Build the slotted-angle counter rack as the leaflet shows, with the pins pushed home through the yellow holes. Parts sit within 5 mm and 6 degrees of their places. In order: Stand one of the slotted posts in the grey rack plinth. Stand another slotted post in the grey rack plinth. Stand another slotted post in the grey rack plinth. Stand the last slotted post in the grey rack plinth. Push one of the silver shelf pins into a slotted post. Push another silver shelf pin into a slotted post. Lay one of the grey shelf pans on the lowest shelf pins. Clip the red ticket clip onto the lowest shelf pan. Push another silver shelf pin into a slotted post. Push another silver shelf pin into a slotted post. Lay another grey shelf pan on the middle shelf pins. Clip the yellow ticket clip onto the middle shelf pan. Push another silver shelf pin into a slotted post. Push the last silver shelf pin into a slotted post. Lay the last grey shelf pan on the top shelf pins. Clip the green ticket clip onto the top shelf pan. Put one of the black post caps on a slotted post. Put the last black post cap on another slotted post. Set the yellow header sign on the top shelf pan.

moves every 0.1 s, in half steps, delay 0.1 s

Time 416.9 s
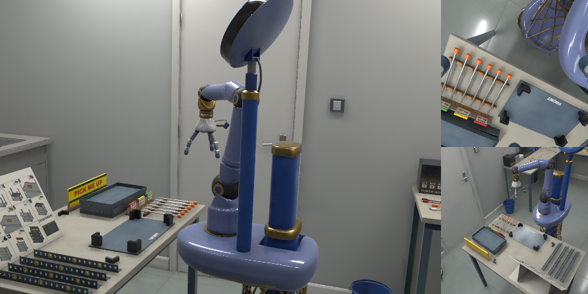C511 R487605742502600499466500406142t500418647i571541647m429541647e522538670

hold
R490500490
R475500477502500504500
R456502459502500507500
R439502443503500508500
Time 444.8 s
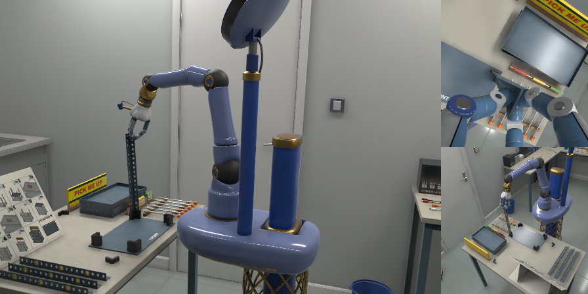C511 R404590742465593512533500594000t500491646i505503645m496503646e494524690

R507524498500500500500
R510520495500500503500
R514510494502500504500
R515514495502500504500
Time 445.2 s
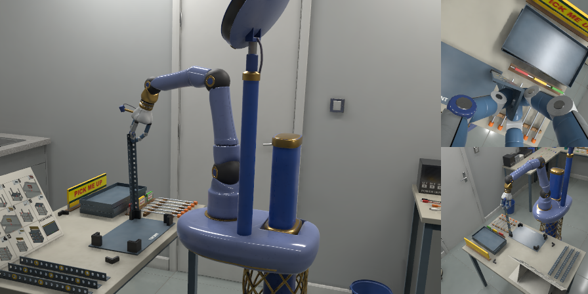C511 R407593741463592513534500594000t500492645i506501645m497502645e497524687

R513516495502500504500
R512518493500500503500
R510524495500500503500
R506528497
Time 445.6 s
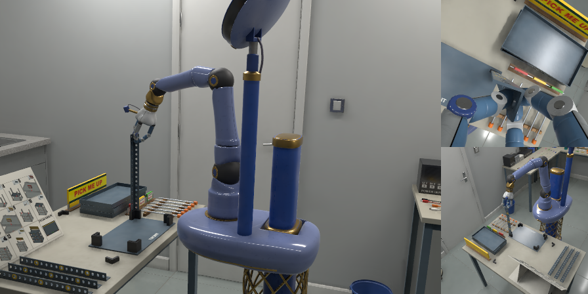C511 R410593740459590515534500594000t500493644i506502645m497503645e499523683

R501532499499498499500t500525482
R497538500
R496540502
R496540502t500521486m530478467
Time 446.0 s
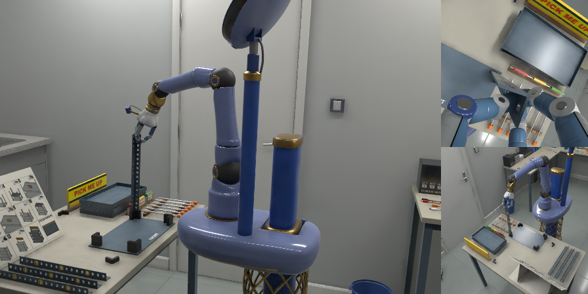C511 R410594740458589515534500594000t500497640i506505645m500506645e500522682

R496540502t500520487i467479467
hold
hold
R493534504t500519488
R493530504
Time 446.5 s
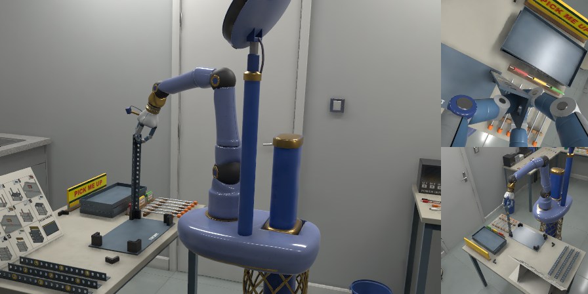C511 R411595740458589516534500594000t500498640i506506645m500506645e500522682

R494522503
R496514502
R494508503
R494502503t500520487
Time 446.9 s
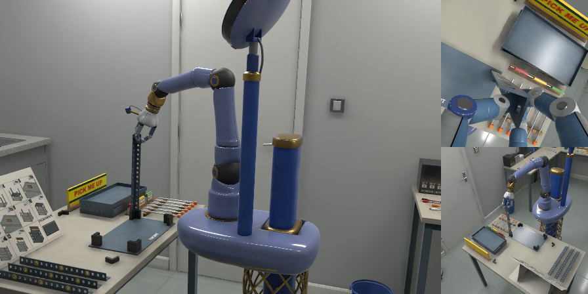C511 R410594740459590515534500594000t500497641i506505645m500506644e500523682

R490500505497500494500t500521486
R483498506497500494500
R482498508497500494500
R483496506498500493500
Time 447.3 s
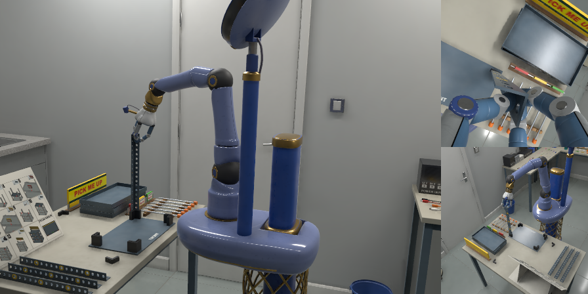C511 R408594741461591514534500594000t500497642i507504646m501505644e498523685

R485492505497500494500t500522484m529478468e488506530
R487488505498500496500
R496488504
R499490499500498500500
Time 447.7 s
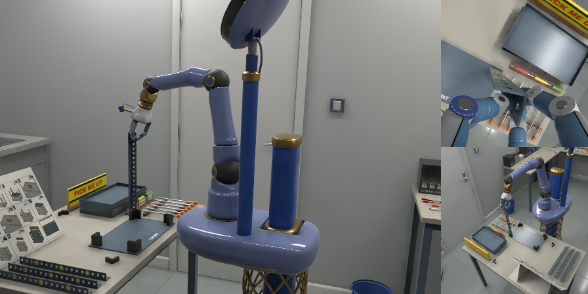C511 R405592742466593512534500594000t500495643i507503646m501504644e495524691

R499492499
Rt500524482
hold
hold
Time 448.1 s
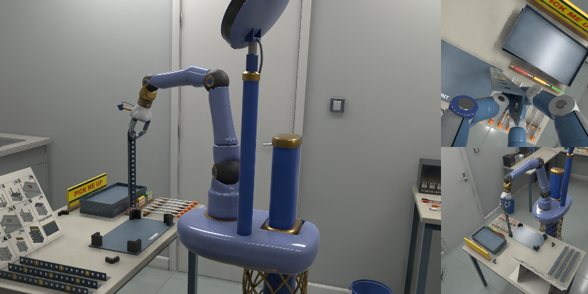C511 R405591742466593512533500594000t500495643i508502645m502503644e495524691

hold
hold
hold
hold
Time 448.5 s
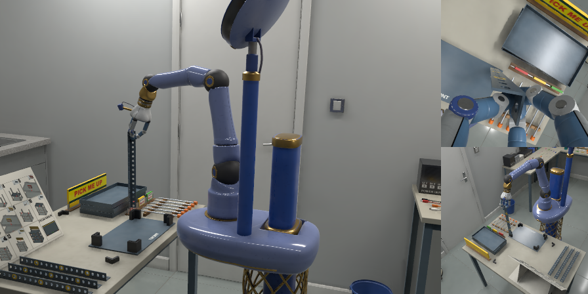C511 R405591742466593512533500594000t500495643i508502645m502503644e495524691

hold
R500500500
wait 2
R503500500
hold
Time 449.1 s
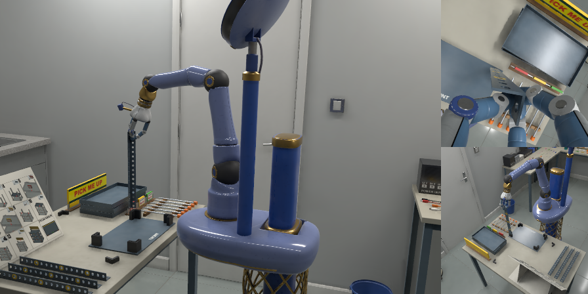C511 R405591742466593512533500594000t500495643i508502645m502503644e495524691

hold
R501500499500504500500
R503500497500506500500
R506500497500510500500
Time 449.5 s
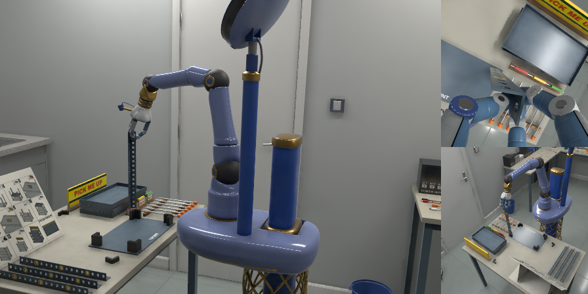C511 R405592742466593513535500594000t500495643i508502645m502503644e495524690

R507500496501512501500
R507500496503512500500
R508500494503514500500
R507500496501514499500
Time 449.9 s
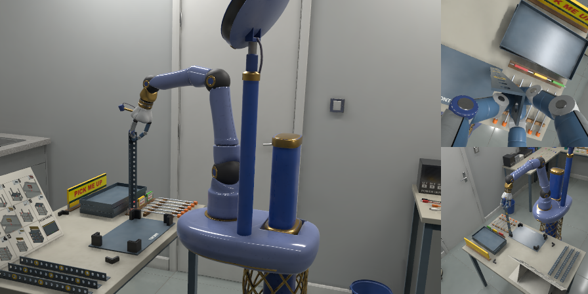C511 R407592741467593517543499590000t500495643i508502645m502503644e496524687

R507500496501514499500
R507500496501514501500
R508500494501512501500
R507500496501510499500
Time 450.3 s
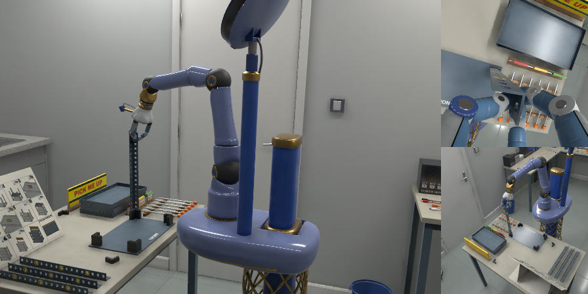C511 R408592741469593521552498585000t500495643i508502645m502503644e497523685

R504500498501508499500
hold
R501498499
hold
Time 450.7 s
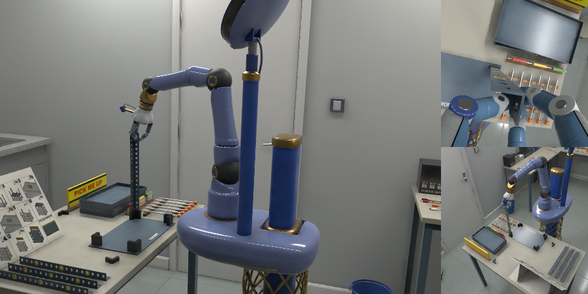C511 R409593741471593523556497583000t500495643i508502645m502503644e498523684

hold
hold
R501500501
R501502501
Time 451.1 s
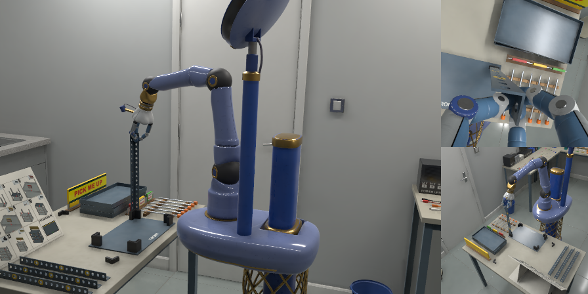C511 R409593741471593523556497583000t500495643i508502645m502503644e498523684

R501504501
R501506501
R500506500
R500506500
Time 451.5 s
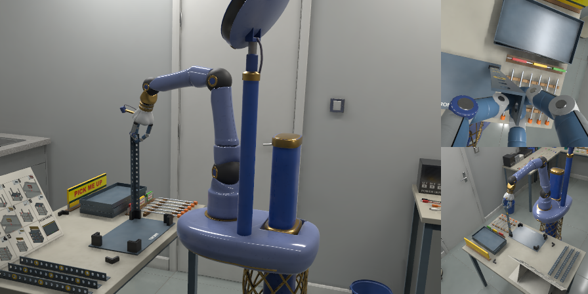C511 R409594741471593523556497583000t500495643i508502645m502503644e497523684

R501506499
R501504499
hold
hold
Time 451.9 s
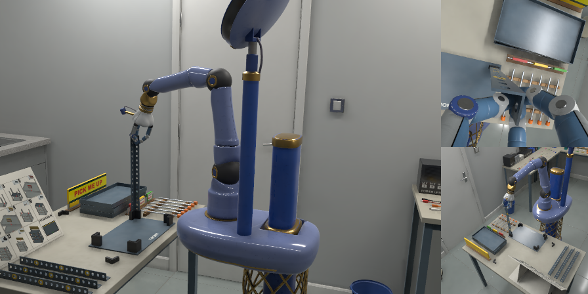C511 R409595741471593523556497583000t500495643i508502645m502503644e497523685

R500502500
R500506500
R500510500
R501514499
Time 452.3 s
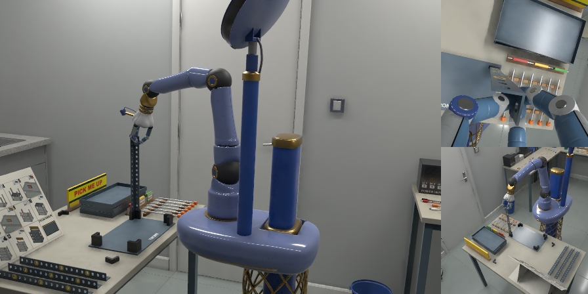C511 R409596741471593523556497583000t500495643i508502645m502503644e497523685

R503516500
R503514500
R501514499
R501514499
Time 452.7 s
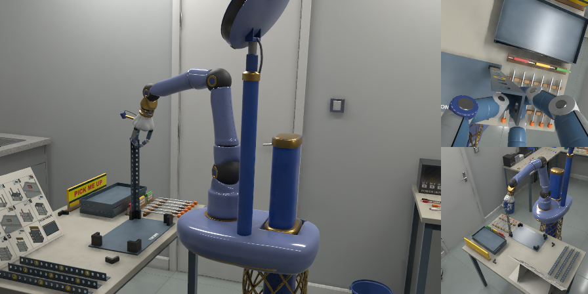C511 R410600741471593523556497583000t500495643i508502645m502503644e497523685

R501510499
R500506500
R500504500
hold
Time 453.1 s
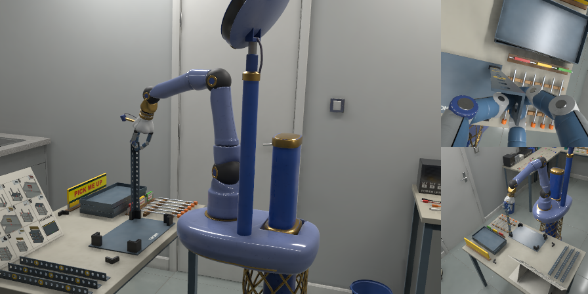C511 R410602741471593523556497583000t500495643i508502645m502503644e497523685

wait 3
R500500500
R500504500
R500506500
R500506500
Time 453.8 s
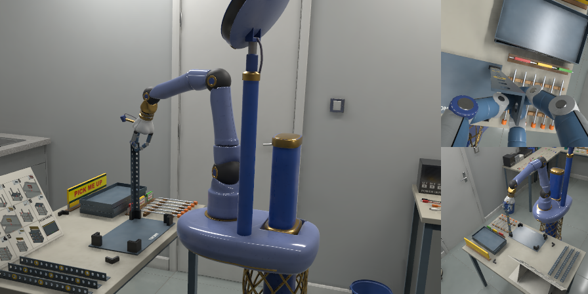C511 R409603741471593523556497583000t500495643i508502645m502503644e497523686

R501506499
hold
R500508500
hold
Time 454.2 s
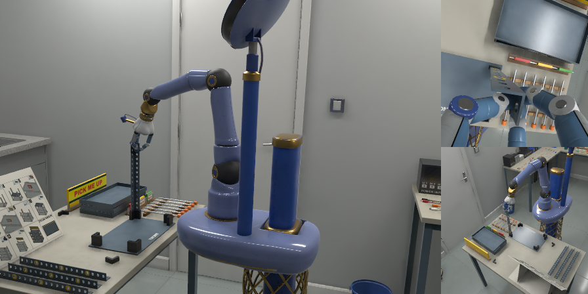C511 R410603740470592524556497583000t500495643i508502645m502503644e497523686

hold
R499506501
R499502501
R500498500
R499494499
R499492499
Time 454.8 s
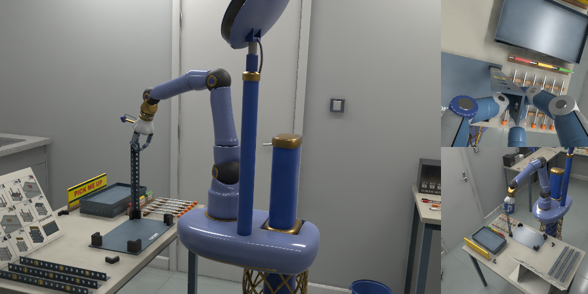C511 R410603741471593523556497583000t500495643i508502645m502503644e497523686

R500492500
hold
hold
hold
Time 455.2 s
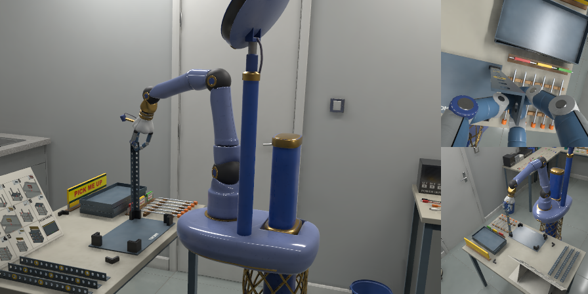C511 R409602741471593523556497583000t500495643i508502645m502503644e497523685

R500492500
R500486500
R501482499
R501484499
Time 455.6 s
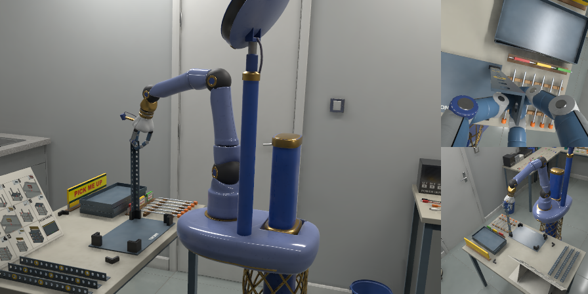C511 R409600740471593523556497583000t500495644i508502645m502503644e497523685

R500490500
hold
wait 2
R500500500
R500504500
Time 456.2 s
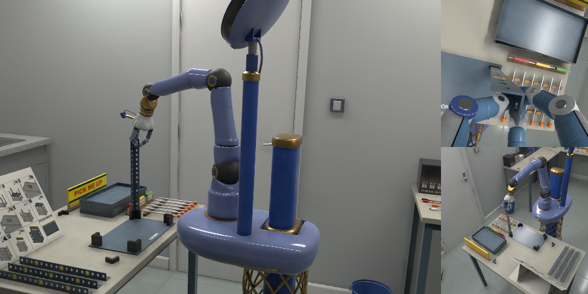C511 R409599740471593523556497583000t500495644i508502645m502503644e497523685

R501508499
R501512499
R500512500
R500512500
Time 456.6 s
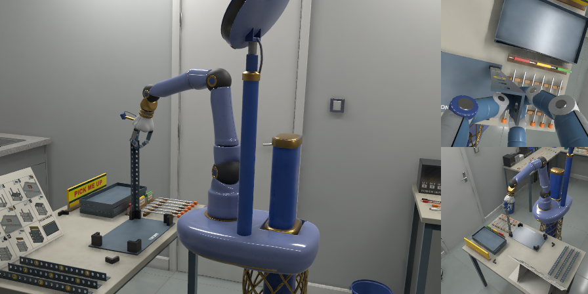C511 R410601740471593523556497583000t500495644i508502645m502503644e497523685

R500512500
R501512499
R501512499
R501514499
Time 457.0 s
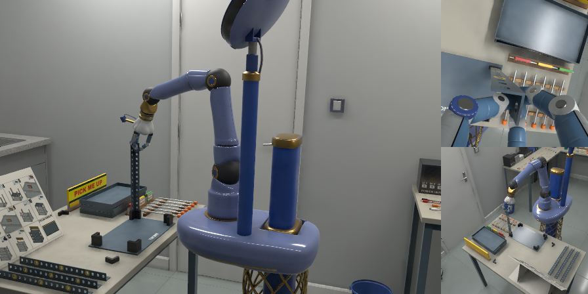C511 R410603740470593524556497583000t500495643i508502645m502503644e497523685

R500516500
R499520501m527480469
Rt500524483
hold
hold
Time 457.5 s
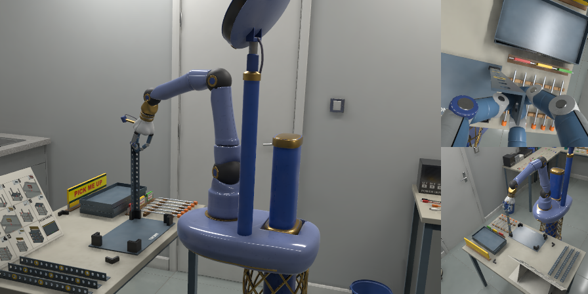C511 R410603740470592524556497583000t500495643i508502645m502503643e497523685

R499518501
R499516501
R499512501
R497506500
R499502499
R500498500
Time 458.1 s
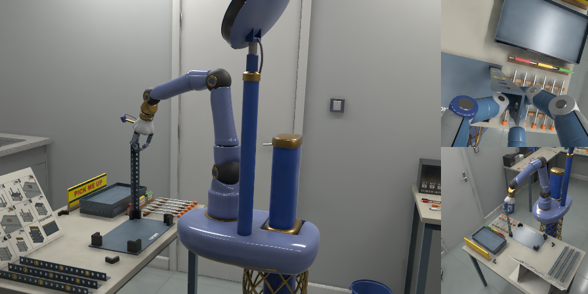C511 R409603740470593523556497583000t500495644i508502645m502503643e497523685

R500496500
Rt500524482
R500496500
hold
hold
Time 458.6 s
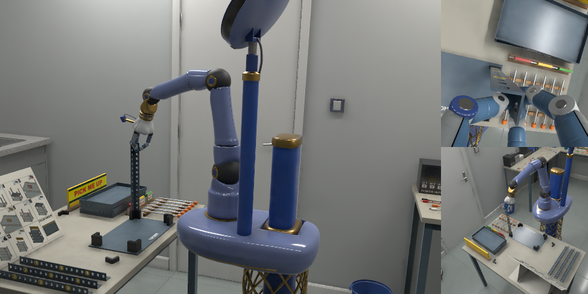C511 R409603740471593523556497583000t500495644i508502645m502503644e497523686

hold
R500494500
hold
R501494499
R501496499
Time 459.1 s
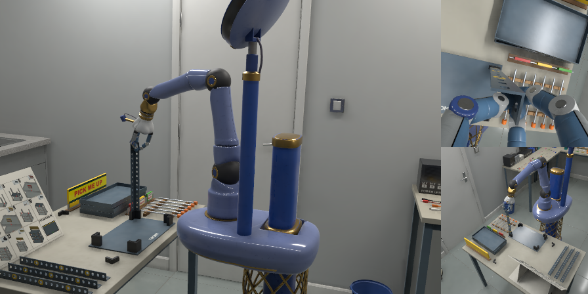C511 R409602740471593523556497583000t500495644i508502645m502503644e497523685

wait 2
R500502500
R500506500
R500508500
R500508500
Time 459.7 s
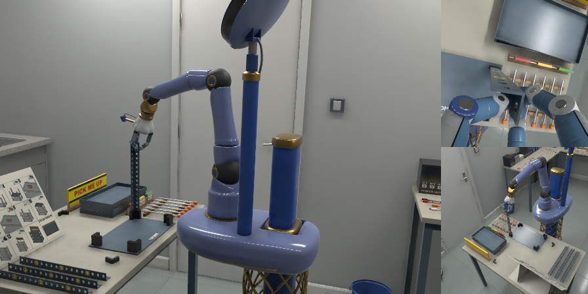C511 R410603740471593523556497583000t500495644i508502645m502503644e497523685

hold
hold
hold
R501502501t500513492i480490486m516489486
R503500500t500500501i499500500m501500500
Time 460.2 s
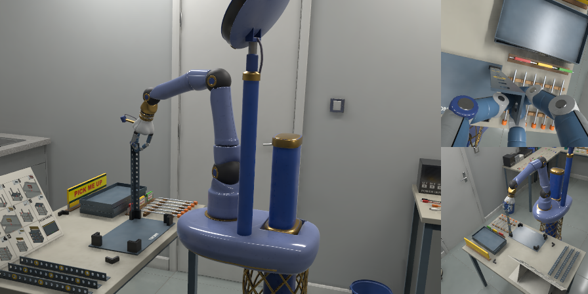C511 R410603741471593523556497583000t500495644i508502645m502503644e497523685

Rt500499500i501500500m499500500
Rt500498500i501500500m498501500
Rt500498499i500500499
Rt500498499i501500499m497501500
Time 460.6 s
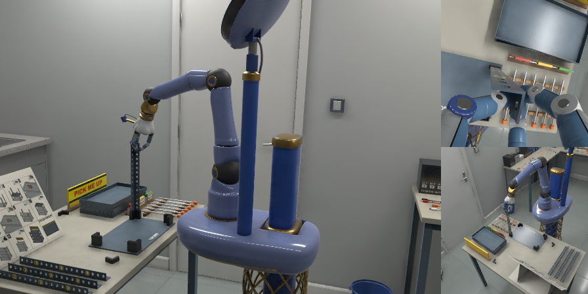C511 R410603740471593523556497583000t500492644i511504647m501504643e497523685

Rt500489501i505504500m485506502
Rt500486502i505505500m480507503
Rm479507503
Rt500497501m491503502
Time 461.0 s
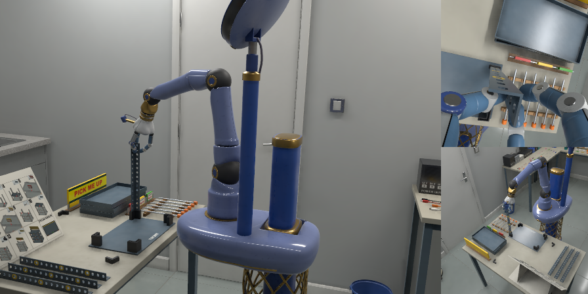C511 R410603740471593523556497583021t500479646i515508646m484510646e497523685

Rt500502501m499500501
Ri501501500
hold
hold
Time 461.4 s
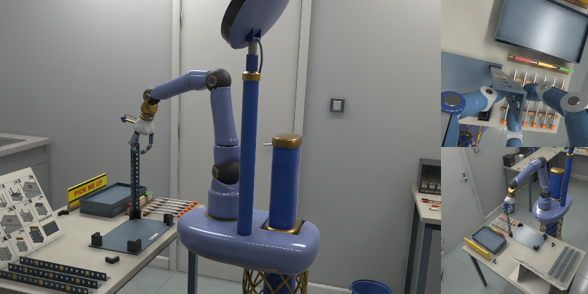C511 R410603740471593523556497583022t500481647i516509646m483510647e497523685

R500490500
R501478499
R504468498
R504460498
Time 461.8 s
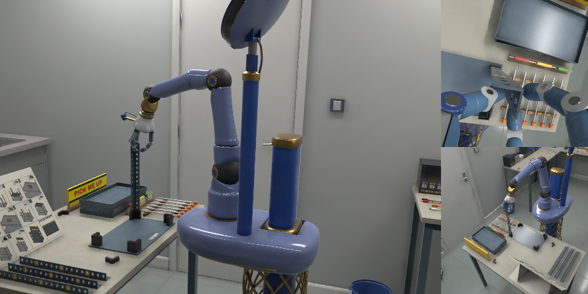C511 R410600740471593523556497583022t500481647i517509646m483510647e497523685

R503456500
R503456500
R501466499
R501474499
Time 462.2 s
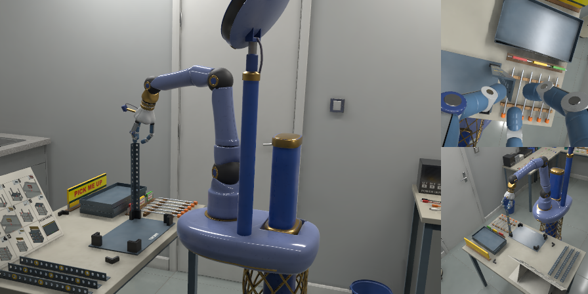C511 R411591740470593523556497583022t500481647i517509646m483510647e499523682

R500486500
hold
hold
R500498492500492500500
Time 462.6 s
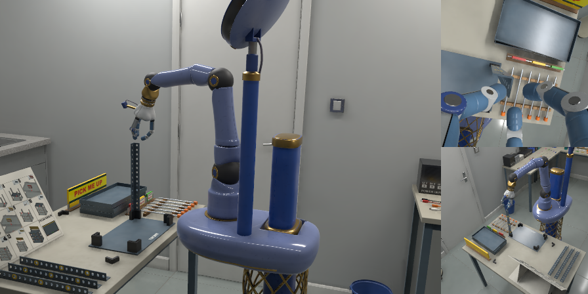C511 R411589740471593523556497583022t500481647i517509646m483510647e499523682

R499496480500482500500
R499496466500472500500
R497494459500466500500
R496492455500464500500
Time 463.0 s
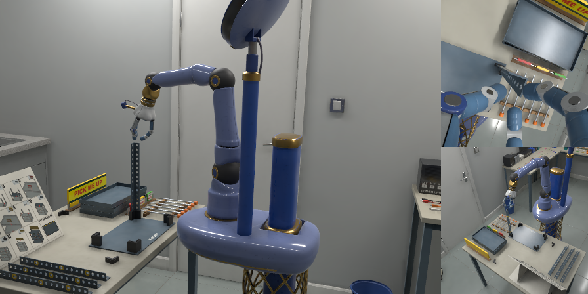C511 R410587733466593518539497592022t500481647i517509646m483510647e501522678

R496494455500462500500
R496494455499462501500
R496494455497462500500
R497494456499462499500
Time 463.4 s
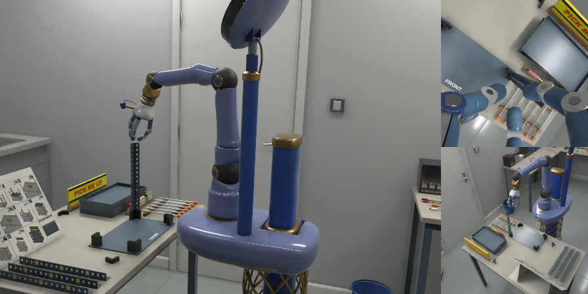C511 R410586721463592507511497599022t500481647i517509646m483510647e503522675

R496494455500462500500
R497494453500462500500
R497496453499462499500
R496500452500462497500
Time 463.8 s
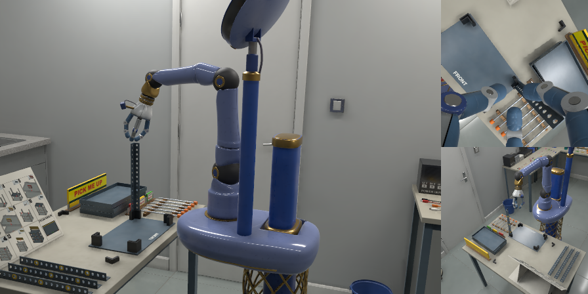C511 R409585710463593497482496598022t500481647i517509646m483510647e504522673

R494508448501462496500
R495516441504462493500
R495520438507464493500
R495524438508464491500
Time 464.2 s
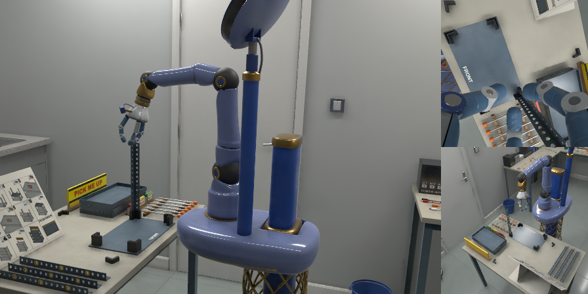C511 R409588697469594490455494589022t500481647i517509646m483510647e504522673

R496524436508464491500
R497524439507464493500
R496524436507464493500
R496524436508464491500
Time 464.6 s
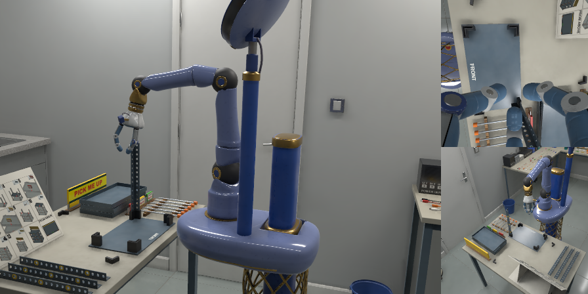C511 R409594684477597489434493575022t500481647i517509646m483510647e502522673

R495522438508464491500
R494522437507464493500
R496524436507464493500
R496526436507464493500
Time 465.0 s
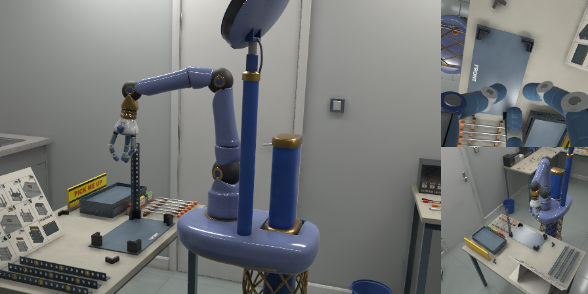C511 R409600669487599491414493550022t500481647i517509646m483510647e497523676

R495526435508464491500
R496524436508464491500e458508524
R496524436507464493500e456510524
R496526436507464493500e451514520
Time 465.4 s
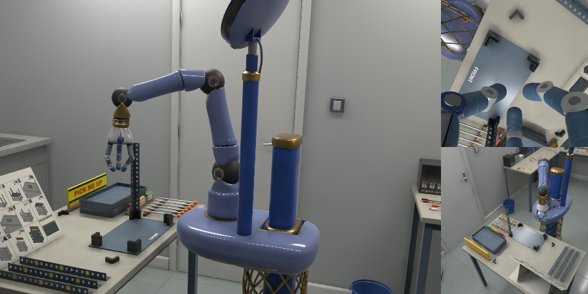C511 R410605656494600494404496528022t500481647i517509646m483510647e491524679

R496530436507464496500
R497538439507464498500
R500546445507462501500
R500550448506462503500
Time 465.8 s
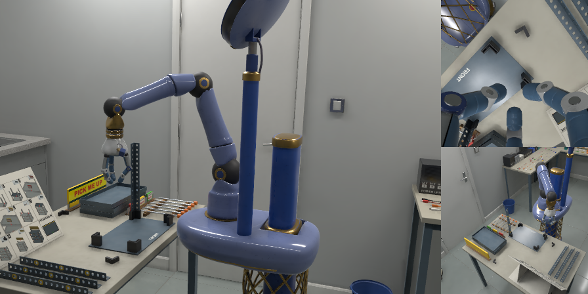C511 R410614642498600500400498496022t500481647i517509646m483510647e477528682

R498552449506464505500
R500554450506464505500
R501554449506464505500
R500552450506462505500
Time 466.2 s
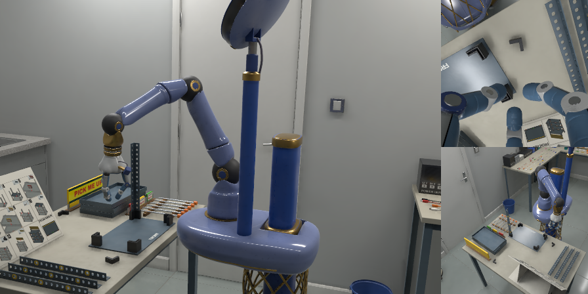C511 R410625633495600504404496472022t500481647i517509646m483510647e471531680

R501552449506462505500
R500550450506464505500
R501550449506464505500
R500550450506464505500e460530476
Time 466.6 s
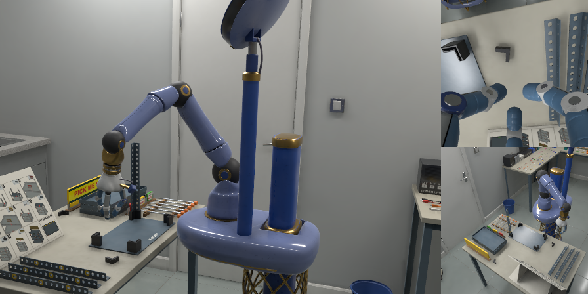C511 R410636622490599507416495446022t500481647i517509646m483510647e462536675

R500552450506462505500
R498550449506462505500
R498550449506462505500
R500550448506464505500
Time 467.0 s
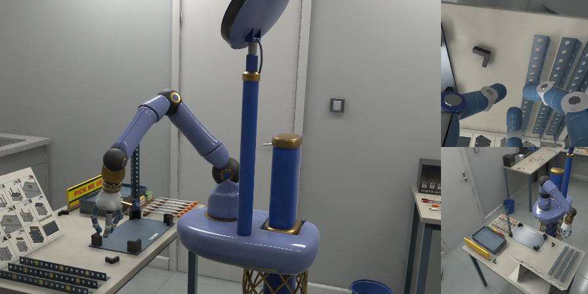C511 R410649610484598508438497421022t500481647i517509646m483510647e451545666

R500552450506464505500
R498560455506464505500
R497564462504466504500
R499544477503478503500
